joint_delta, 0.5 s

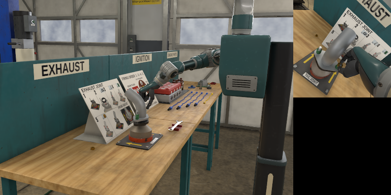R joints 75 65 -92 124 -136 54 -117, 497 -150 167, 3 10 -99, 98 20 5, 2, tips 15 35 123, 16 61 125, 6 43 72, -10 40 64, -21 39 58. Torso joints 801. Base. Camera -4 1110 491, 36 -91 -20, -93 -37 2

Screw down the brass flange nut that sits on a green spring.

R480352543487474906974498t504522491i504477491m500500494r500500496l500500496
